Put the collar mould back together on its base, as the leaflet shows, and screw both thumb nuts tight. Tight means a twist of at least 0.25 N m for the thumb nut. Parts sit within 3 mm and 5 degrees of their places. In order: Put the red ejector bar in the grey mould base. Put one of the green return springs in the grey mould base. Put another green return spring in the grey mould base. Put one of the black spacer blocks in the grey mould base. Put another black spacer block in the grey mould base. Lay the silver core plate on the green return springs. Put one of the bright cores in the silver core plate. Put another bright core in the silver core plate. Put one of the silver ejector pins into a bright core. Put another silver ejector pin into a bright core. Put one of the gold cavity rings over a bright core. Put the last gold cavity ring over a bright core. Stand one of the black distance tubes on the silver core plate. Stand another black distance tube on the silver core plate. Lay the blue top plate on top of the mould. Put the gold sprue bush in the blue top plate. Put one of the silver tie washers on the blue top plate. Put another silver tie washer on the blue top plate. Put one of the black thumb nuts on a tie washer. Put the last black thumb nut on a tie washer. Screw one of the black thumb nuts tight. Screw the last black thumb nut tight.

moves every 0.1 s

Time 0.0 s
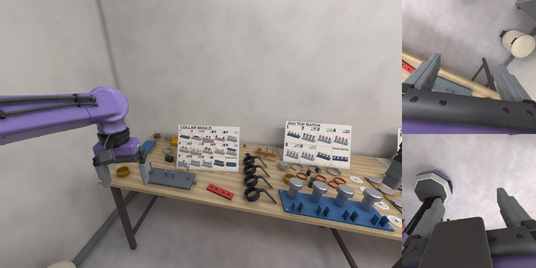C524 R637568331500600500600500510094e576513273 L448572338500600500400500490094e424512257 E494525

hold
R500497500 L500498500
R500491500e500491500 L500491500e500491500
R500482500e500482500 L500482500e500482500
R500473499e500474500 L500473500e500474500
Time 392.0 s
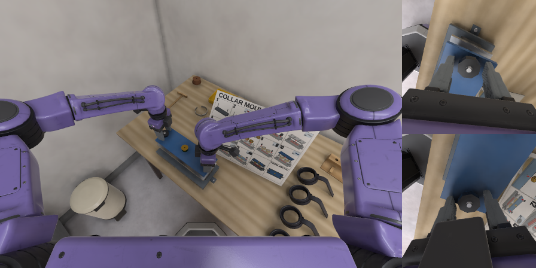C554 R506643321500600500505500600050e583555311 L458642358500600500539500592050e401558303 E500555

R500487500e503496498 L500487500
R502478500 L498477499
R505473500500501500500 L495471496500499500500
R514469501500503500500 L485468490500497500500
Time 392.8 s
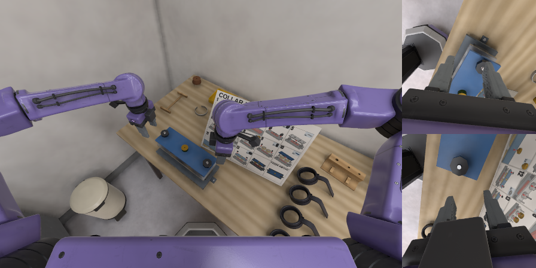C554 R518626322499600501511499599050e596546303 L447625350500600501533499594050e389550292 E500555

R559470504499508499500e548494462 L447471465499493500500
R554474504499508499500 L451476469499494501500
R545479504499507499500 L459481473499495501500
R532486503 L471487481499497501500
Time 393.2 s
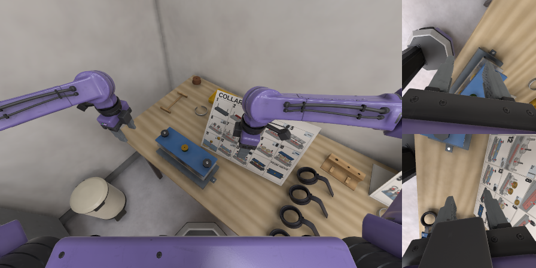C554 R537616324499600501521499598050e612545291 L429616339500600501526499596050e377550276 E500555

R518493502
R508498501 L493498496
hold
hold
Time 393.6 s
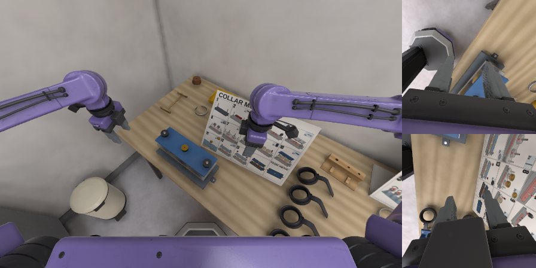C554 R540615324500600500522500598050e614545287 L427615337500600500525500597050e374551271 E500555

L500500500
hold
hold
hold
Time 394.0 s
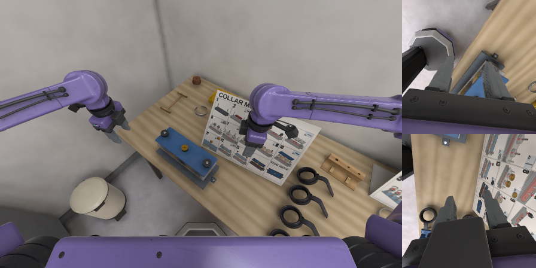C554 R540615324500600500522500598050e614545288 L427615337500600500525500597050e374551272 E500555

hold
hold
hold
hold
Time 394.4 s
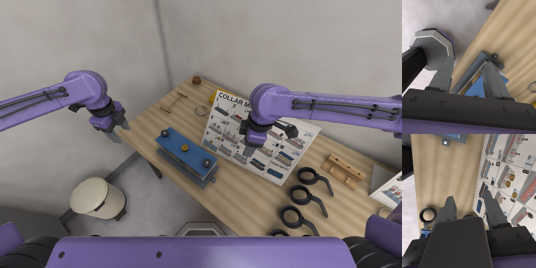C554 R540615324500600500522500598050e614545287 L427615337500600500525500597050e374551272 E500555

hold
hold
hold
hold
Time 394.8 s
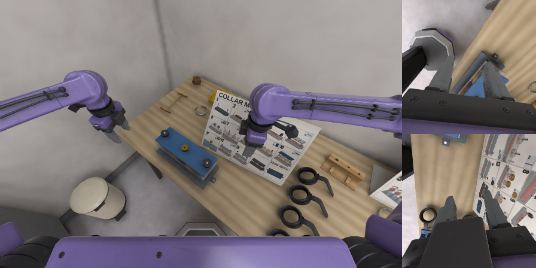C554 R540615324500600500522500598050e614545288 L427615337500600500525500597050e374551272 E500555

done
